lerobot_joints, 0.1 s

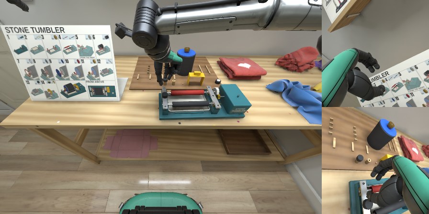R joints 127 17 -103 96 75 -94 109, 562 -13 121, 0 0 -100, 85 -53 0, 33, tips 14 22 124, 24 71 126, 6 71 125, -10 41 62, -22 39 58. L joints 146 76 -95 114 64 -73 49, 574 335 352, 48 9 -87, -86 -15 -49, 38, tips 15 -20 125, 24 -73 125, 6 -73 125, -10 -40 66, -21 -39 59. Torso joints 143. Base. Head 0 34. Camera 201 0 374, 65 0 -76, 0 -100 0
{"right_j1.pos": 127.2, "right_j2.pos": 17.1, "right_j3.pos": -102.6, "right_j4.pos": 96.0, "right_j5.pos": 75.0, "right_j6.pos": -94.1, "right_j7.pos": 108.7, "right_grip.pos": 35, "right_thumb_x.pos": 14.2, "right_thumb_y.pos": 22.5, "right_thumb_z.pos": 124.1, "right_index_x.pos": 23.6, "right_index_y.pos": 70.9, "right_index_z.pos": 125.6, "right_middle_x.pos": 6.0, "right_middle_y.pos": 70.7, "right_middle_z.pos": 124.9, "right_ring_x.pos": -9.9, "right_ring_y.pos": 40.9, "right_ring_z.pos": 62.0, "right_little_x.pos": -21.9, "right_little_y.pos": 39.4, "right_little_z.pos": 58.2, "left_j1.pos": 146.4, "left_j2.pos": 75.6, "left_j3.pos": -95.2, "left_j4.pos": 114.1, "left_j5.pos": 63.9, "left_j6.pos": -72.9, "left_j7.pos": 49.1, "left_grip.pos": 40, "left_thumb_x.pos": 14.8, "left_thumb_y.pos": -20.3, "left_thumb_z.pos": 124.7, "left_index_x.pos": 23.7, "left_index_y.pos": -73.4, "left_index_z.pos": 125.1, "left_middle_x.pos": 6.2, "left_middle_y.pos": -73.3, "left_middle_z.pos": 125.3, "left_ring_x.pos": -9.5, "left_ring_y.pos": -40.2, "left_ring_z.pos": 66.4, "left_little_x.pos": -21.0, "left_little_y.pos": -38.8, "left_little_z.pos": 59.2, "t1.pos": 142.5, "forward.pos": 0.0, "left.pos": 0.0, "turn_left.pos": 0.0, "pan.pos": 0.1, "tilt.pos": 34.4}

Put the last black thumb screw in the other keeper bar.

{"right_j1.pos": 126.8, "right_j2.pos": 19.7, "right_j3.pos": -103.4, "right_j4.pos": 94.7, "right_j5.pos": 72.8, "right_j6.pos": -86.0, "right_j7.pos": 97.6, "right_grip.pos": 35, "right_thumb_x.pos": 14.6, "right_thumb_y.pos": 22.6, "right_thumb_z.pos": 124.1, "right_index_x.pos": 23.7, "right_index_y.pos": 70.6, "right_index_z.pos": 125.3, "right_middle_x.pos": 6.1, "right_middle_y.pos": 70.9, "right_middle_z.pos": 124.9, "right_ring_x.pos": -9.9, "right_ring_y.pos": 40.8, "right_ring_z.pos": 63.3, "right_little_x.pos": -21.2, "right_little_y.pos": 39.1, "right_little_z.pos": 59.0, "left_j1.pos": 146.4, "left_j2.pos": 75.6, "left_j3.pos": -95.3, "left_j4.pos": 114.1, "left_j5.pos": 63.8, "left_j6.pos": -72.8, "left_j7.pos": 49.1, "left_grip.pos": 39, "left_thumb_x.pos": 14.7, "left_thumb_y.pos": -20.4, "left_thumb_z.pos": 124.7, "left_index_x.pos": 23.7, "left_index_y.pos": -73.4, "left_index_z.pos": 125.1, "left_middle_x.pos": 6.2, "left_middle_y.pos": -73.6, "left_middle_z.pos": 125.3, "left_ring_x.pos": -9.6, "left_ring_y.pos": -40.3, "left_ring_z.pos": 66.4, "left_little_x.pos": -20.8, "left_little_y.pos": -38.8, "left_little_z.pos": 59.2, "t1.pos": 142.9, "forward.pos": 0.0, "left.pos": 0.0, "turn_left.pos": 0.0, "pan.pos": 0.0, "tilt.pos": 34.4}
